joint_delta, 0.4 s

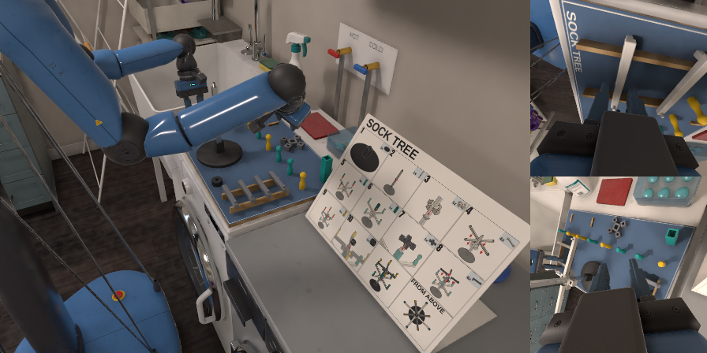R joints 11 18 92 39 -91 -26, 610 -174 1067, 36 57 -74, 46 -80 -39, 33. L joints 10 10 82 15 -94 80, 492 230 902, 0 -26 -97, 100 -1 0, 30. Torso joints 831. Base. Camera 173 -928 1570, 35 71 -62, 90 -44 0

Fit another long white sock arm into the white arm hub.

L500502483500515496470 B500500500
